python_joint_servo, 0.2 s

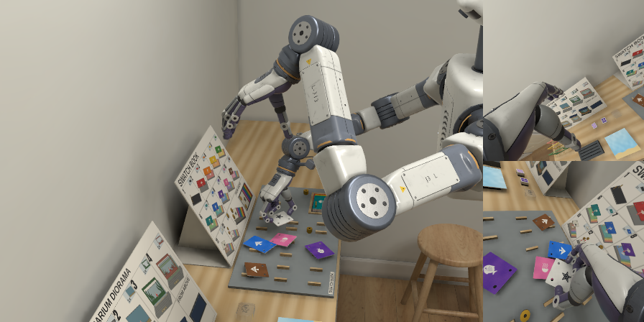R joints 38 47 -58 85 75 -49 -13, 535 -224 71, -19 6 -98, 75 65 -10, 33, tips 15 13 111, 16 78 109, 6 45 63, -10 43 56, -22 42 51. L joints 81 45 -36 111 65 -115 46, 519 247 549, 0 0 -100, -100 0 0, 96, tips 15 12 123, 21 -106 124, 4 -106 125, -13 -107 122, -28 -104 102. Torso joints 832. Base. Camera 329 1364 1015, 18 -89 -42, -98 -19 -2
right.servo_j([0.665, 0.822, -1.009, 1.482, 1.305, -0.864, -0.235])
right.gripper.move(0.033)
right.move_thumb(0.015, 0.013, 0.111)
right.move_index(0.016, 0.078, 0.109)
right.move_middle(0.006, 0.045, 0.063)
right.move_ring(-0.010, 0.043, 0.056)
right.move_little(-0.022, 0.042, 0.051)
left.servo_j([1.413, 0.792, -0.631, 1.943, 1.142, -2.008, 0.794])
left.gripper.move(0.096)
left.move_thumb(0.015, 0.012, 0.123)
left.move_index(0.021, -0.106, 0.124)
left.move_middle(0.004, -0.106, 0.125)
left.move_ring(-0.013, -0.107, 0.122)
left.move_little(-0.028, -0.104, 0.102)
torso.move(0.832)
base.move(0.000, 0.000, 0.000)

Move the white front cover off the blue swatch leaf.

right.servo_j([0.550, 0.944, -0.946, 1.538, 1.371, -0.745, -0.209])
right.gripper.move(0.017)
right.move_thumb(0.015, 0.020, 0.110)
right.move_index(0.017, 0.072, 0.108)
right.move_ring(-0.010, 0.043, 0.055)
right.move_little(-0.021, 0.042, 0.051)
left.servo_j([1.413, 0.793, -0.632, 1.941, 1.140, -2.007, 0.792])
